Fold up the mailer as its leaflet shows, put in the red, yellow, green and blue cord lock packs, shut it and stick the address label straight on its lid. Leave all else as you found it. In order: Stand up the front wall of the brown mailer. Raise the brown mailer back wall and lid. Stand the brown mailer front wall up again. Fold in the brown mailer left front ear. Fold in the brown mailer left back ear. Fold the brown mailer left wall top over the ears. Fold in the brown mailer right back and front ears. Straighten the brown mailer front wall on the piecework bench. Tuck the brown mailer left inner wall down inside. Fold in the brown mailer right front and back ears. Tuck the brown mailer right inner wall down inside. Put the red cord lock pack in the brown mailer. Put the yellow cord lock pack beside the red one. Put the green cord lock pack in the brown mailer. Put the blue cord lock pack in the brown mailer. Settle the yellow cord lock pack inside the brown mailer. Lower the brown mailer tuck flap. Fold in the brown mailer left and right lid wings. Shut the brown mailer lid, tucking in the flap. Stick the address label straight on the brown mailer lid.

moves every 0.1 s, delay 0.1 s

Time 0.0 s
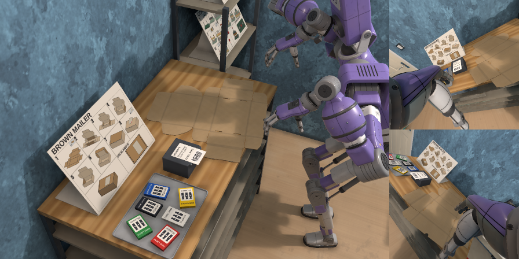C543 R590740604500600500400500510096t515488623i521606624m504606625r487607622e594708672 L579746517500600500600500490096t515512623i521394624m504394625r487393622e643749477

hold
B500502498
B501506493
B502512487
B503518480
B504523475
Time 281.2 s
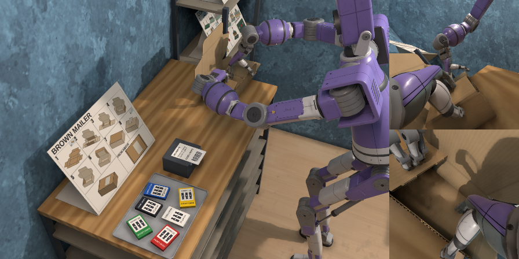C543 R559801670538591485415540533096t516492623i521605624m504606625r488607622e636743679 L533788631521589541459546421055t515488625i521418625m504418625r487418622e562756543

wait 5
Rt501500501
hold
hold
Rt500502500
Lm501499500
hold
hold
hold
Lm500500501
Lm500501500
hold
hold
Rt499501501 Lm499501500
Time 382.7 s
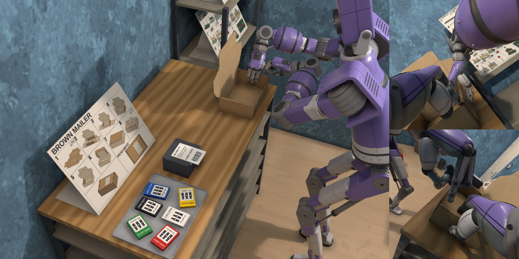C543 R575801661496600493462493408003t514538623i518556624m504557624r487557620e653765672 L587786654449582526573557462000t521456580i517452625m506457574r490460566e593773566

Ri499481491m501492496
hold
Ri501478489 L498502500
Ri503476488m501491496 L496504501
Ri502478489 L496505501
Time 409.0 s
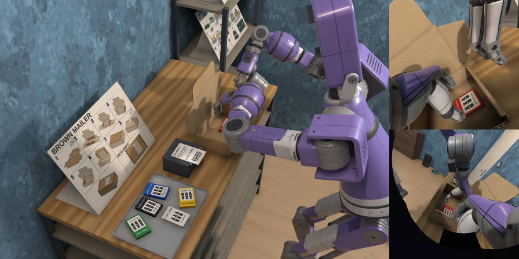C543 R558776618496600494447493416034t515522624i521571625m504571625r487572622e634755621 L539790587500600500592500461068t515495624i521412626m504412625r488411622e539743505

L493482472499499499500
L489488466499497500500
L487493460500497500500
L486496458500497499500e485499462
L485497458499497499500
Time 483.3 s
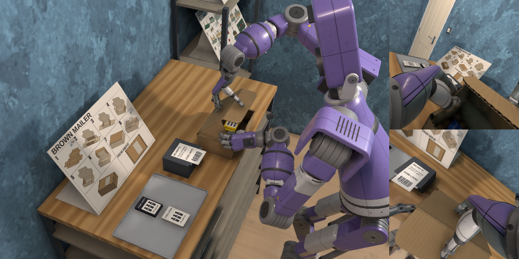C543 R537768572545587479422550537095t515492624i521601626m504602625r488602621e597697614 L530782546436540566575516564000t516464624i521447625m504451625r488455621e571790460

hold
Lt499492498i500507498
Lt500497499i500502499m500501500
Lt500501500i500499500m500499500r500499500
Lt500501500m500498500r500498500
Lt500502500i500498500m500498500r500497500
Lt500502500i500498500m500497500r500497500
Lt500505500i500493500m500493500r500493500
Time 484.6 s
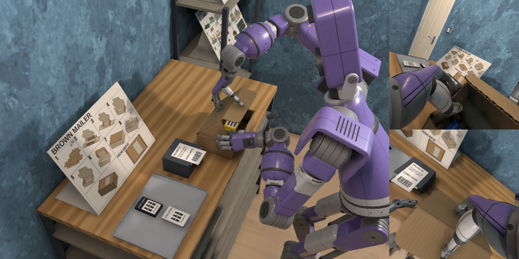C543 R537768572545587479421550537095t515492624i521602626m504602625r488602621e597697614 L530782546436540566576516564038t515481625i521428626m504429625r488431622e571790460

hold
Rm499500500 Lm500499500
L501500499500501500500
L506499493500504500500
L510499486500507500500
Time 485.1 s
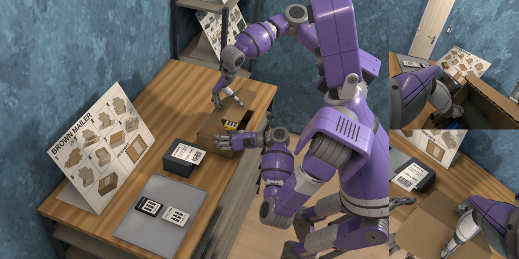C543 R537768572545587479421550537095t515492624i521602626m504602625r488602621e597697614 L530782546436540566576516564048t515485625i521421626m504422625r488422622e571790460

L509498482499508501500
L506498481498509502500
Rm501499500 L501498482495508504500
L497498484493505507500e489487475
L495498486491504508500
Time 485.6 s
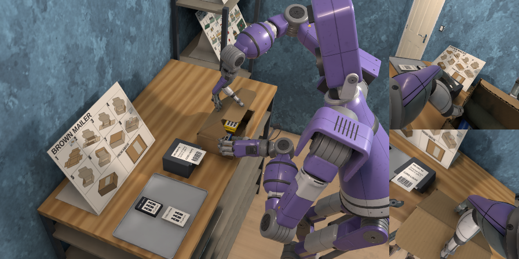C543 R537768572545587479421550537095t515492624i521602626m503602625r488602621e597697614 L534781537446541573584520551048t515484625i521421626m504422625r488422622e569787444

L494498488490503509500
L493499488490502509500
L493500489490502509500
L494501490489501510500
L495502491489500510500e493492492
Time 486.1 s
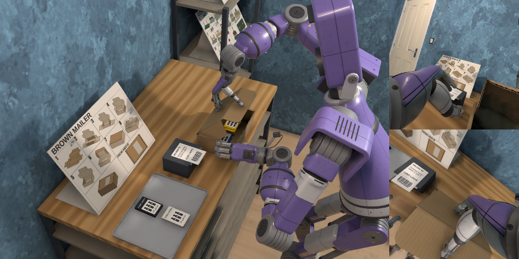C543 R537768572545587479421550537095t515492624i521602626m504602625r488602621e597697614 L531780530443545569582541541048t515484625i521421626m504422625r488422622e565780434

L495502493490500510500
L495502495489501510500
L495502495489500510500
L494503494490500510500
L494503494489500510500
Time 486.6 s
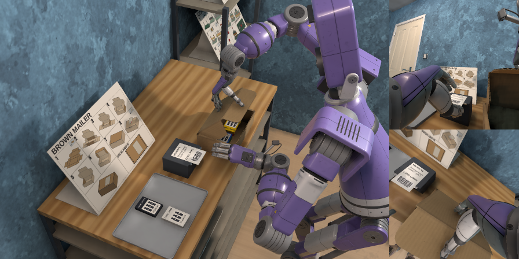C543 R537768572545587479421550537095t515492624i521602626m504602625r488602621e597697614 L528781525434547558571565528048t515484625i521421626m504422625r488422622e562777431

L494503494489500510500
L494503495489500510500
L494504496489500511500e494494496
L495506497489501511500
L494508497489500511500
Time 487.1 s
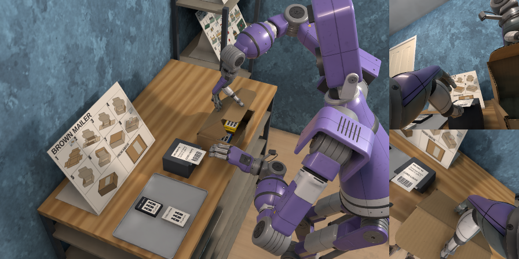C543 R537768572545587479421550537095t515492624i521602626m504602625r488602621e597697614 L524783522425544549556582512048t515484625i521421626m504422625r488422622e561774428

L494509499488500511500
Rt501500500 L495509501488500511500
L494509500488500511500
L494509500489501510500
L496505500493500506500
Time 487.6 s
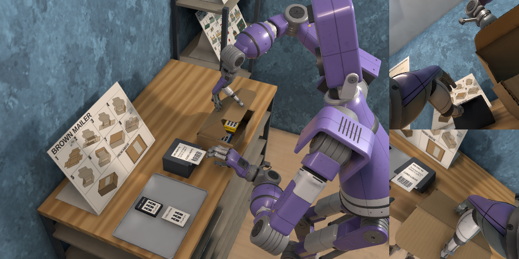C543 R537768572545587479421550537095t515491624i521602626m504602625r488602621e597697614 L520788521416537539536593491048t515484625i521421626m504422625r488422622e559773428

hold
hold
R502502499502500504500t500504500m500497500r500496500e503503503
R503504498504500507500t500506500i500498500m500495500r500494500
R503505497504500509500t500502500m500495500
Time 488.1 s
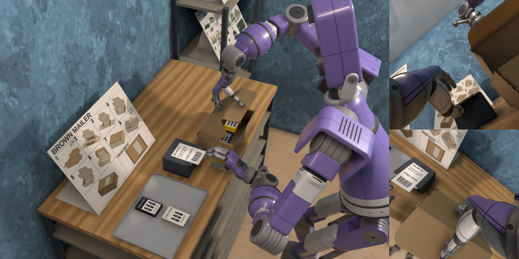C543 R537768572543588480420547538095t515492624i521602626m504601625r488601621e598697614 L519789521414535537531594486048t515484625i521421626m504422625r488422622e559773428

R503505498504500509500i500496499m500495500
R503505499504500508500t500500501i500496500
R502505499504500508500t501510502i500498501r500497500
R502505499504500508500t500512502i500499501m500499500
R502505499503500507500
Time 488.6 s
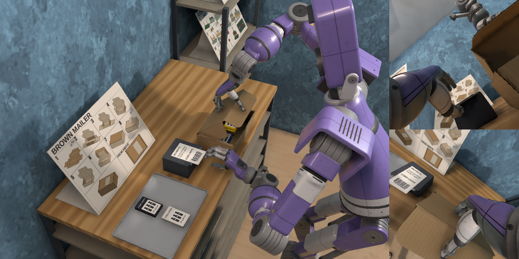C543 R538771572528595487414531540088t515493624i521597626m504596625r488595621e601696616 L519789521414535537532594486048t515484625i521421626m504422625r488422622e559773428

R501504500
Ri500499500
Rm500499500
hold
R499501501501500501500
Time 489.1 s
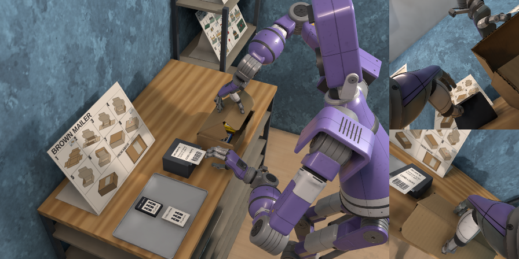C543 R538772571522597489412525541082t515499625i521596626m504595625r488593621e602696617 L519789521414535537532594486048t515484625i521421626m504422625r488422622e559773428

R500503500502500503500
R501504500502500505500t501506500r500499500
R500505500503500506500
R500505500503501506500i500499500
R500505500503500506500
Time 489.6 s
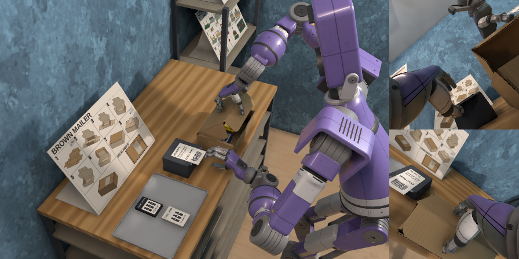C543 R538773571516598493411517542080t515500625i521595626m504594625r488593621e602697617 L519789521414535537532594486048t515484625i521421626m504422625r488422622e559773428

R501505500503500506500t500505500i500497500m500498500r500498500
R501505500503500506500
R501505500503500506500t500506500i500498500m500497500r500498500
R501504501t500506500i500497500m500497500r500498500
Rt500507500m500497500r500498500
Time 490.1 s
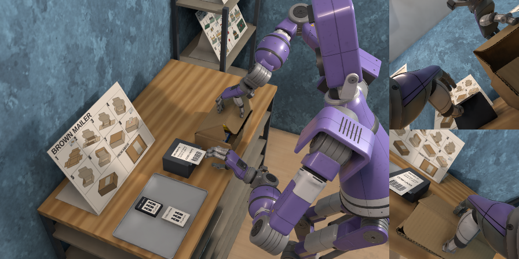C543 R539775571504600498410505542076t515502624i521593626m504593625r488591621e602698618 L519789521414535537532594486048t515484625i521421626m504422625r488422622e559773428

Rr500498500
Ri500498500
Rt501509500
Rt502518500
hold
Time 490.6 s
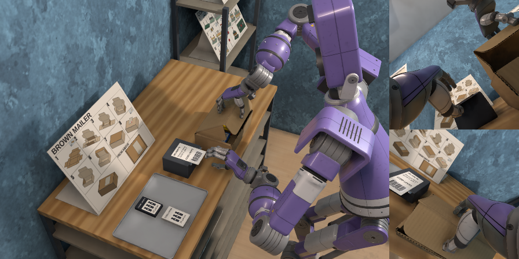C543 R539775571503600498409504542074t515503624i521592626m504592625r488588621e603698618 L519789521414535537532594486048t515484625i521421626m504422625r488422622e559773428

Rt501514500m500497500
R499502501t501509499i500497500m500496500
Rt500508500
hold
hold
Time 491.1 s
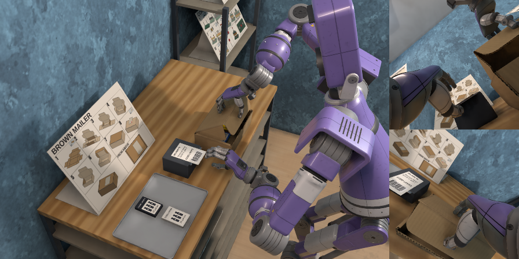C543 R539775571503600498409504542067t516510625i521592626m504592625r488588621e603698618 L519789521414535537532594486048t515484625i521421626m504422625r488422622e559773428

hold
hold
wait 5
R501504500502500502500
R501505499503500504500
R502506499502501505500
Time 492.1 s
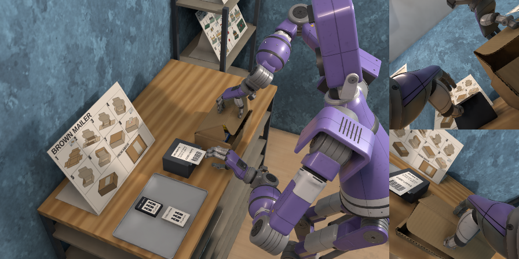C543 R539776571501600500409502542066t516510625i521591626m504591625r488588621e602699618 L519789521414535537532594486048t515484625i521421626m504422625r488422622e559773428

R502506500502501505500
R501506500503500505500
R501505500503500505500m500498500
hold
hold
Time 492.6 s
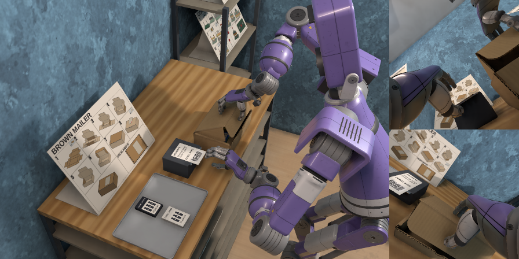C543 R539778571493600504410492542064t516512625i521591626m504591625r488588621e601701618 L519789521414535537532594486048t515484625i521421626m504422625r488422622e559773428

hold
Rt501511499
Rt501512499
hold
Rt501509500m500497500
R499502501500500500500i500497500
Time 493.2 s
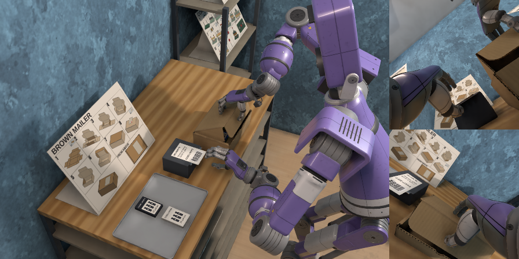C543 R540778571491599504410490542061t516515625i521592625m504592625r488588621e601701618 L519789521414535537532594486048t515484625i521421626m504422625r488422622e559773428

hold
hold
hold
hold
R500503501501500501500
R501506501502500504500
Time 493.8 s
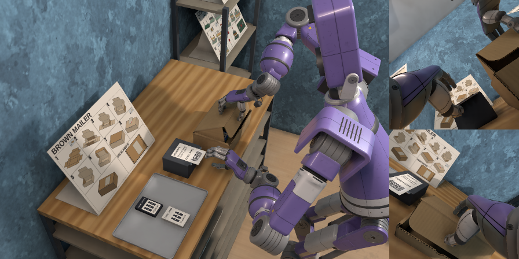C543 R539778571490599504410489542060t516516625i521591625m504591625r488588621e601702618 L519789521414535537532594486048t515484625i521421626m504422625r488422622e559773428

R503508500503501506500
R503508500504501506500
R502507500503500506500
R501507501503500505500
R501507501503500505500
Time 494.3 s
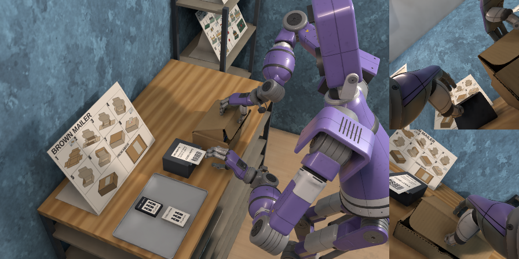C543 R540780570480598509412478541059t517517625i521591625m504591625r488588621e600706618 L519789521414535537532594486048t515484625i521421626m504422625r488422622e559773428

R501508500503500505500
R500500500500500500500
hold
hold
R499502501t501507499
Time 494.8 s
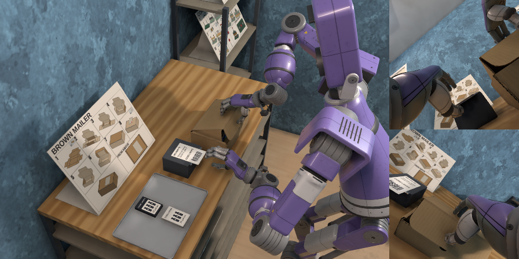C543 R541781570476596511413473541057t517519625i521591625m504591625r488588621e599707618 L519789521414535537532594486048t515484625i521421626m504422625r488422622e559773428

Rt501508499
hold
R499501501501500500500 Lt500498500i500502500m500501500r500502500
R499501501501501501500 L498493504498502499500t500494500i500506500m500505500r500505500
L497483509495505497500r500505500
R500501501500500500500t500507499 L496478511493507495500t500495500i500506500m500505500r500506500
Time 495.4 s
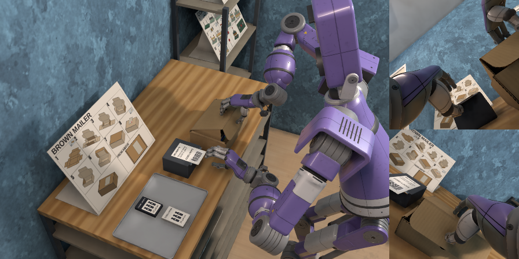C543 R540781571475596512413472541055t517521625i521591625m504591625r488588621e598708617 L519788522415536538532593484044t515482625i521424626m504424625r488424622e558772428

L496479512492507495500t500495500i500506500m500505500r500506500
L495482513492508495500t500495500i500506500m500505500r500506500
Rt500506499 L493485514491509495500t500495500i500506500m500505500r500506500
L491487514491509494500t500495500i500506500m500505500r500506500
L491489514491509494500t500495500i500506500m500505500r500506500
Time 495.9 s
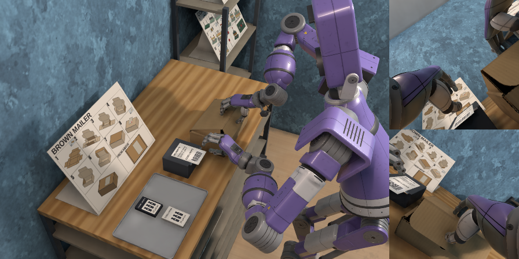C543 R540781571475596512413472541054t517521625i521591625m504591625r488588621e599708618 L517778529424550543537586465026t515474625i521434626m504432625r488434622e552764425

L491490514490510494500t500495500i500507500m500505500r500506500e482478501
L491490514490510494500t500495500i500507500m500505500r500506500
L491489514490509494500t500494500i500507500m500505500r500506499
L491489515490509493500t500494500i500507500m500505500r500506499
L491491516490510493500t500494500m500506500r500506500
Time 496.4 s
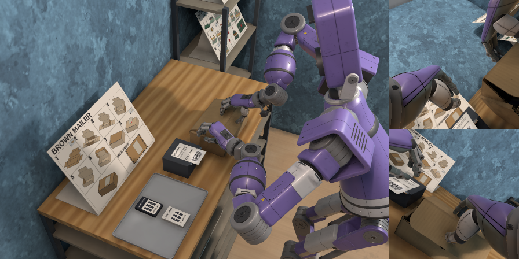C543 R540781571475596512413472541054t517522625i521591625m504591625r488588621e599708618 L512772537439566544538573444009t515466625i521444626m504440626r488443622e543753426

L491492516490510493500t500494500i500504499m500506500
L491495516490509494500t500494499m500506499
L492499518490509494500t500492497i499505498m500502499
L493502520490510493500t502479491i498513495m501505497
L493502520490510493500t505466481i498521489m501508495
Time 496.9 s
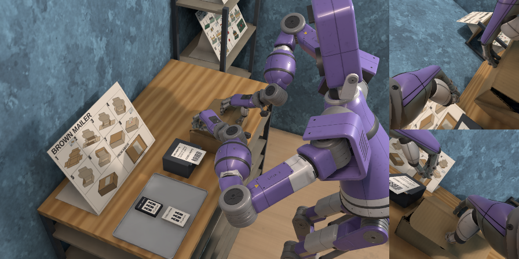C543 R540781571475596512413472541054t517522625i521591625m504591625r488588621e599708618 L508770545453579540534558426000t515459625i521449626m504448625r488449622e533741433

L493502521490510493500t507461475i498526485m501510494e484471524
L494504521490510493500t507463476
L494504521489509493500t508465477i498525486
L493504521489509493500
L493504521490510494500
